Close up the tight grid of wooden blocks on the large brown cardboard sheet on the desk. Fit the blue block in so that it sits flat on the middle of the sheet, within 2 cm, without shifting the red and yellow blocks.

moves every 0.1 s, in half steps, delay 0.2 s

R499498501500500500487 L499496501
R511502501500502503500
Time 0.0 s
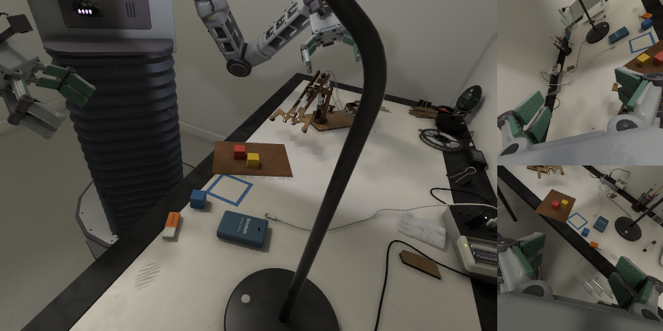C538 R429561359575566503508496400112e315581398 L559546426511553416408537512112e500582530

R533508500501504504476
R557516497501506507500
R578524497501508510483e569502472
R589530497502510511500e582502474
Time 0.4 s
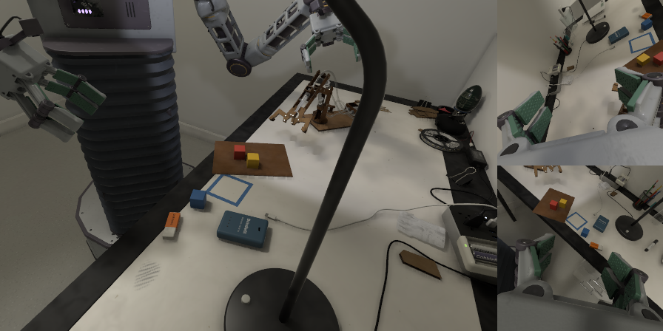C538 R436563358573569502505497400086e321581395 L559546426511553416408537512112e500582530

R594536496502512511482e585498477
R594542496501512513500e584494480 L496496501
R591546496501512513500e583494484
R581548497502510511500e574494492
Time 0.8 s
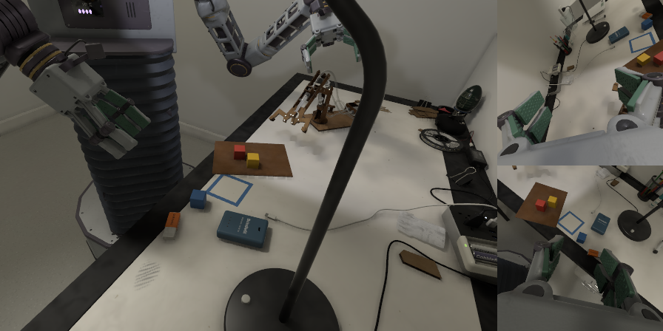C538 R456572357566575498498499400060e339580390 L559546426511553416408537512112e500582530

R568550497501510510500e564494499
R550544498500508508500
R533538500500506506500
R514524501500504503500
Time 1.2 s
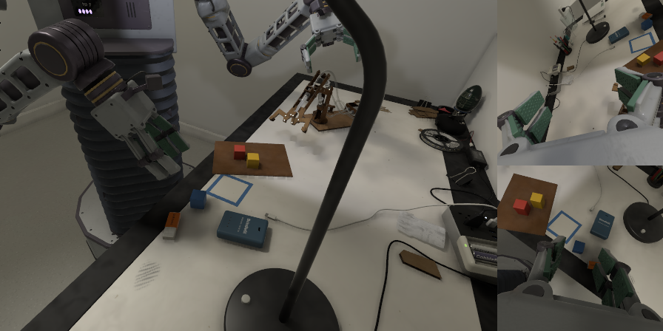C538 R472583356559581495492500400060e352579388 L559546426511553416408537512112e500582530

R503510500
hold
hold
hold
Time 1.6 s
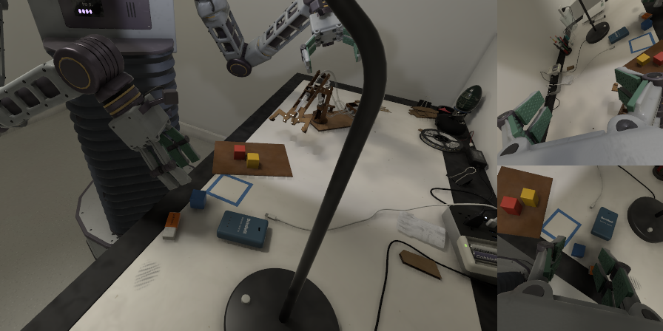C538 R474586356557582494490500401060e354579389 L559546426511553416408537512112e500582530

hold
hold
R496494501
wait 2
R499498501
R508512500
R521530500
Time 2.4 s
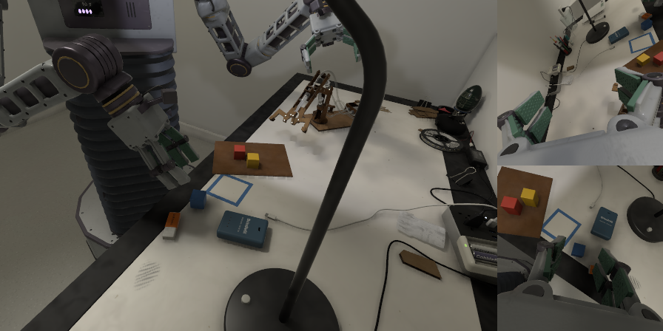C538 R474586356557582494490500401060e354579389 L559546426511553416408537512112e500582530

R530544497501498501500
R534548496501498501493
R531542496e526504511
R524534500499500499487
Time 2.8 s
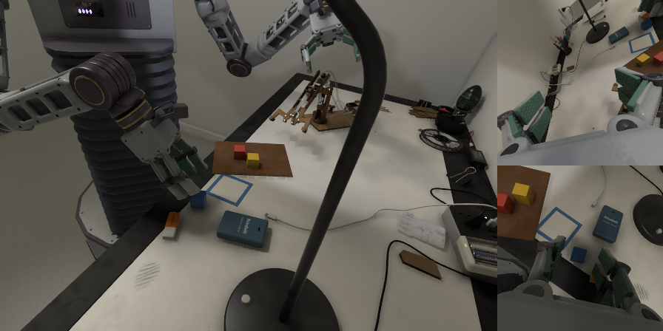C538 R480595355557582495491500400058e358579390 L559546426511553416408537512112e500582530

R514520501
R507512499
R503504500
hold
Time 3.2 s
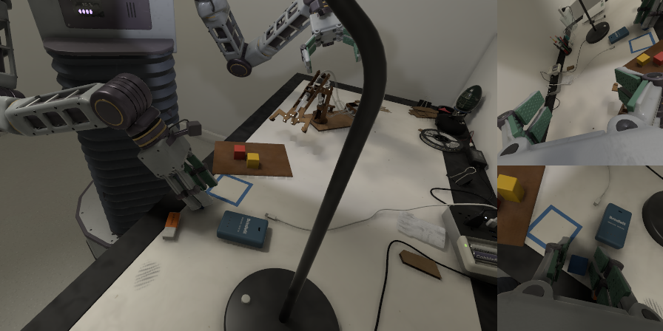C538 R484601355557582495491500400045e361580391 L559546426511553416408537512112e500582530

hold
R499496501501500499471
hold
R497496500500500500500
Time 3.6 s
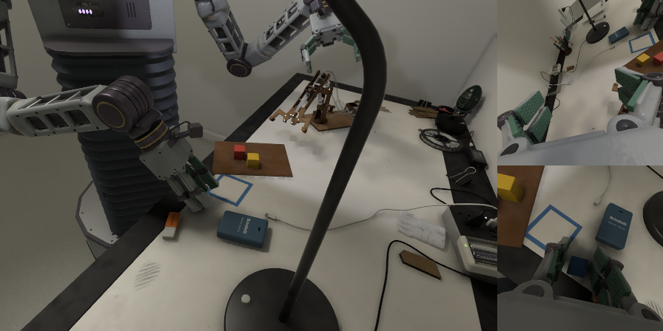C538 R484602355557582495491500400042e361580392 L559546426511553416408537512112e500582530

hold
hold
hold
R498474504
R501450510500498500500
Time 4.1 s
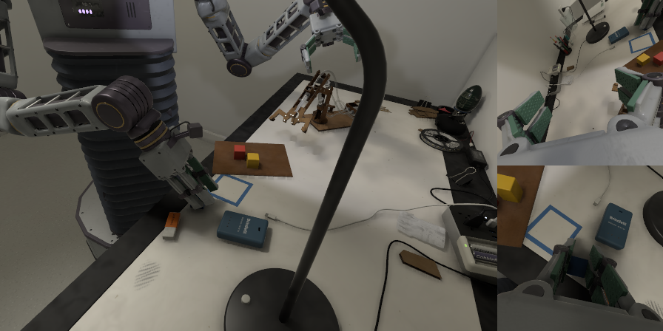C538 R484602355557582495491500400029e361580391 L559546426511553416408537512112e500582530

R509436527500494500500
R520434549500490500500
R531454572500490500500e536496507
R537480591500490500500e537504520
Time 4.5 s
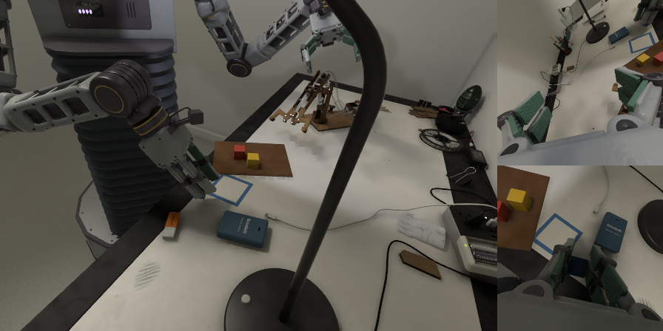C538 R486592359557582497494500400029e364577389 L559546426511553416408537512112e500582530

R538496592500490500500e533506524
R536498584499490499500e530504521
R524500562500492500500e523504517
R516500545
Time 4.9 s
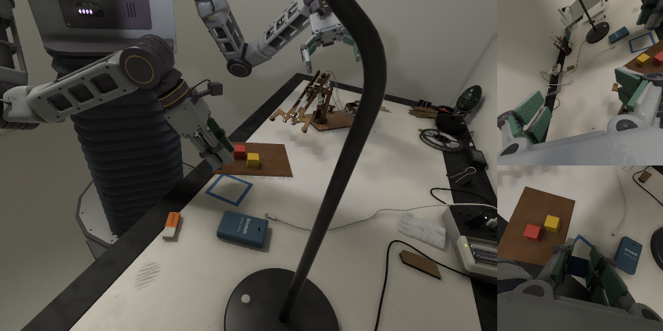C538 R495588377557582501501500400029e371578394 L559546426511553416408537512112e500582530

R509498524
hold
hold
hold
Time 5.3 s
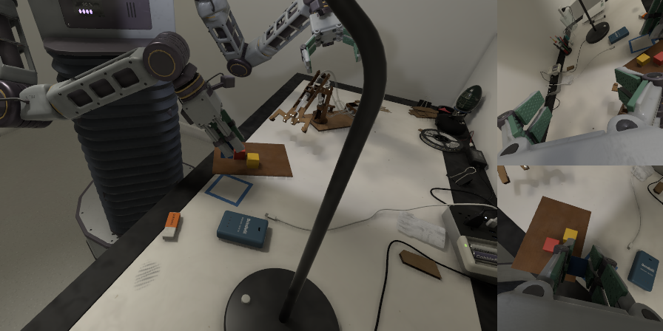C538 R498588385557582503504500400029e373579395 L559546426511553416408537512112e500582530

R509498519500498500500
R525498539
R536496551
R540496558e531482496
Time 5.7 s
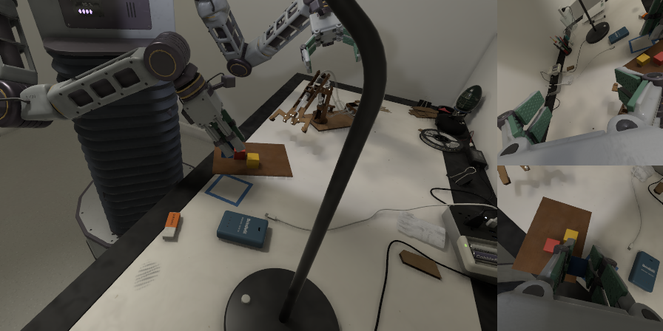C538 R500588387557582503505501400029e376579396 L559546426511553416408537512112e500582530

R542498561499500499500e532474487
R544500563e533468486
R537512556e529470487
R526524544e519478488
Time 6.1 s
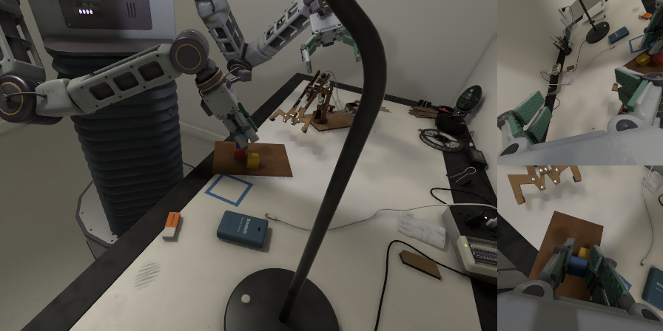C538 R509589400557582503505500400029e383574395 L559547426511553416408537512112e500582530

R513536523e506494497
R501538507
R496534501
R494526500
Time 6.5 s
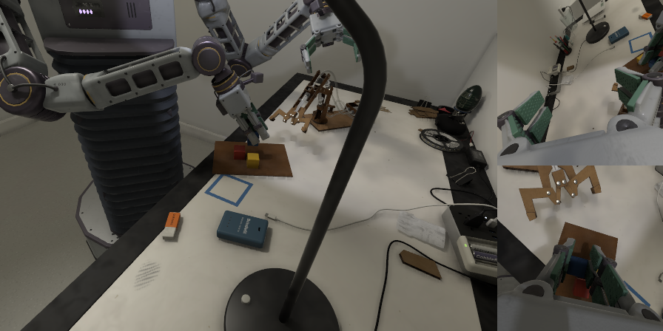C538 R515595407557582503505500400029e385572394 L559546426511553416408537512112e500582530

R494518500
R496510501
R497502500
hold
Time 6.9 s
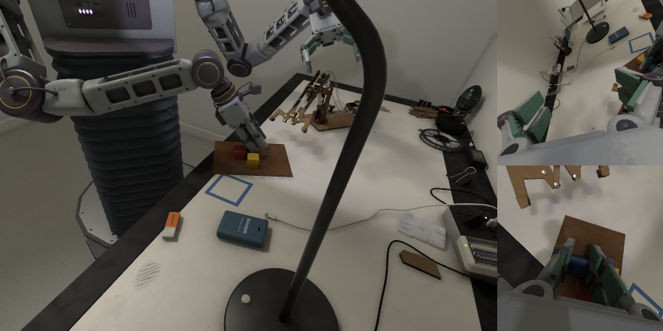C538 R514601407557582503505500400029e383573394 L559546426511553416408537512112e500582530

hold
R499500501500500500514
R499500501500500500506
hold
hold
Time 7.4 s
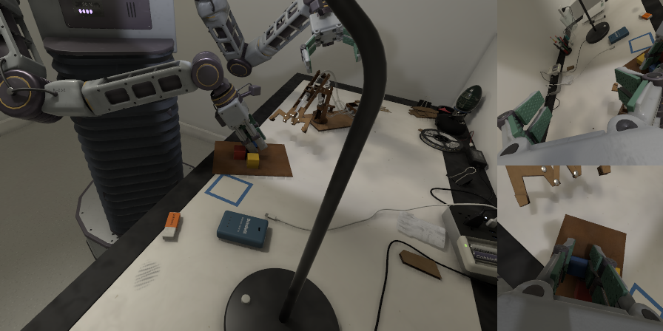C538 R514601407557582503505500400036e383573395 L559547426511553416408537512112e500582530

R493482501
R484460501
R482452498
R485460498
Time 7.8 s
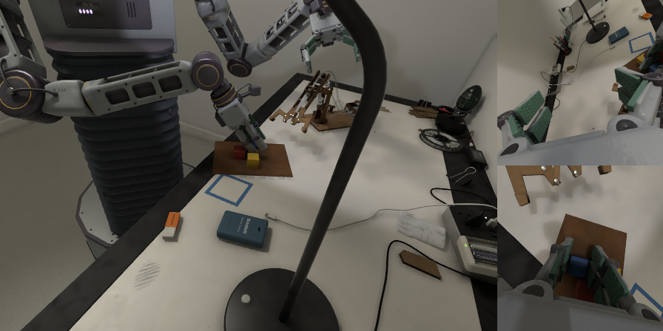C538 R513599407558582503505500400035e382573393 L559546426511553416408537512112e500582530

R493478490500500500523
R501490477
R503498470500498500540
R503502468500498500537
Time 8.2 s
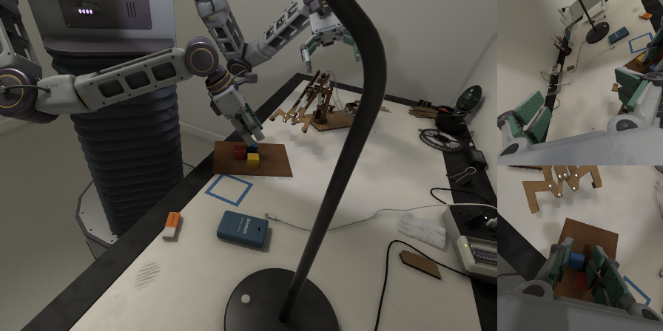C538 R511593405558582503505500400038e382571391 L559546426511553416408537512112e500582530

R501502475500500500539
hold
hold
hold
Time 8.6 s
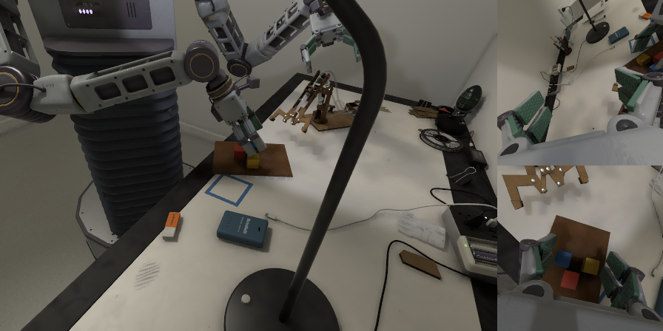C538 R512594399557582504506500400100e382570390 L559546426511553416408537512112e500582530

R503512500
R513540499e511510517
R516548499
R511534498
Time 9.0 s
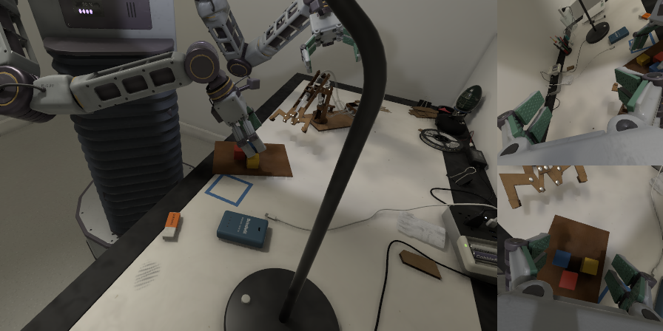C538 R513596399557582504506500400102e383571392 L559546426511553416408537512112e500582530

R506514492
R502504482
R500498476
R498496477
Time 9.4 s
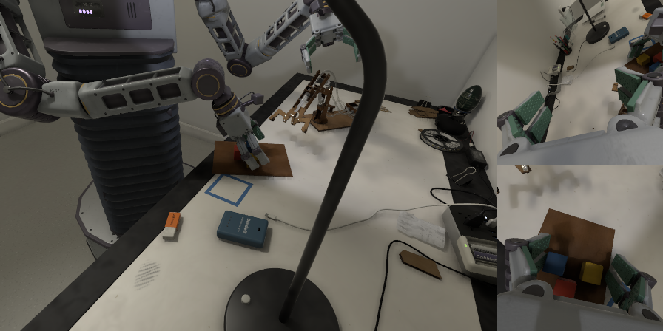C538 R516603398557582504506500400102e384571393 L559546426511553416408537512112e500582530

R498496483
R499496490
R497498494
hold
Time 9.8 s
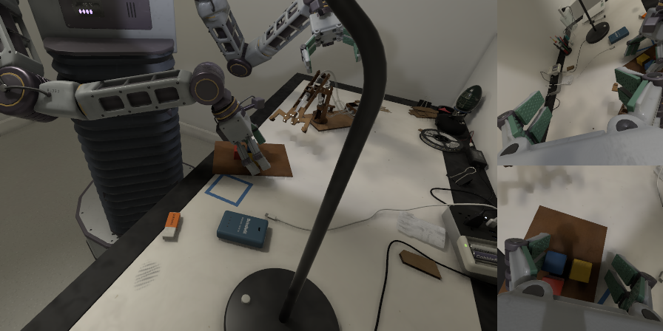C538 R516603393557582504506500400102e384570391 L559546426511553416408537512112e500582530

hold
hold
R494492505
R490484509
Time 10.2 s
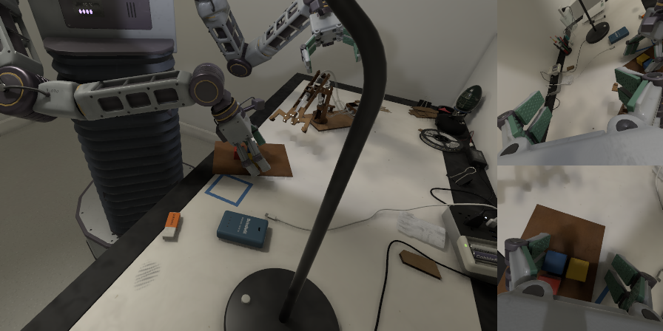C538 R516603392557582504506500400102e383570391 L559546426511553416408537512112e500582530

R477466507
R466450504500500500505
R453434499499500499500
R448424496500500497507e468498480
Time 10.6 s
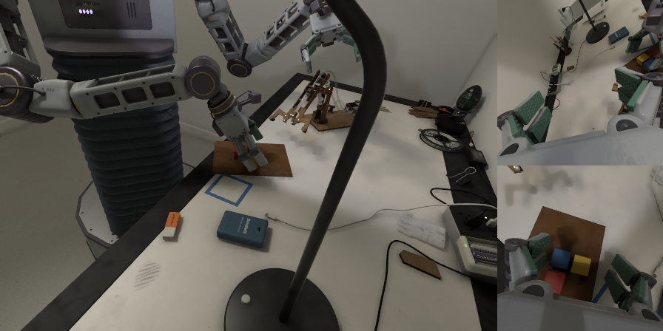C538 R512597394557582503506500400105e380570389 L559547426511553416408537512112e500582530

R445422493502500496500
R451428493500500497500
R461442493500500497500
R472458496
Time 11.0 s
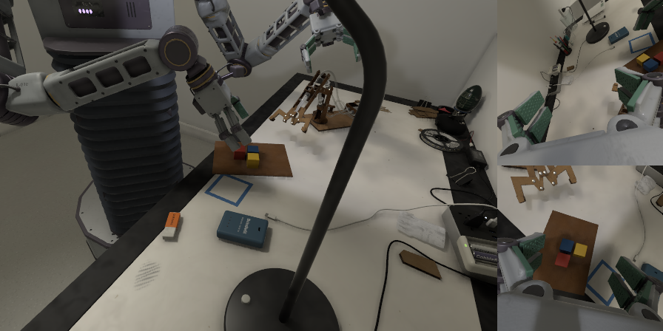C538 R501582393560580503505500400112e373570385 L559546426511553416408537512112e500582530

R485480498500500500500
hold
hold
hold
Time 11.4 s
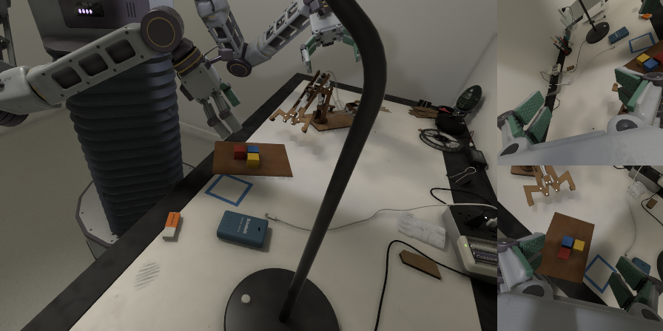C538 R498577392560580503505500400112e370569383 L559546426511553416408537512112e500582530

hold
hold
hold
hold
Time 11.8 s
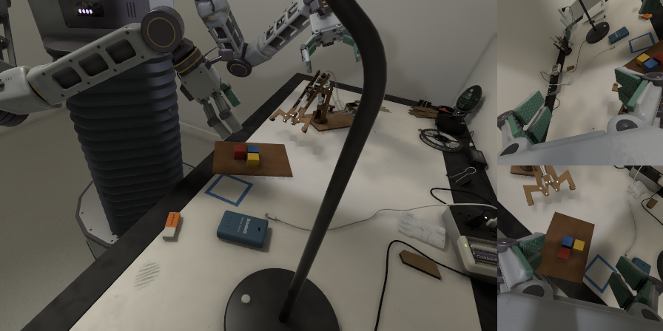C538 R498577392560580503505500400112e370569383 L559546426511553416408537512112e500582530

R497496503
hold
hold
hold
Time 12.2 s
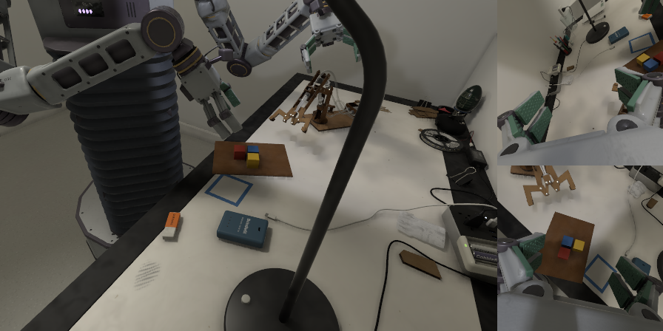C538 R498577392560580503505500400112e370569383 L559546426511553416408537512112e500582530

done
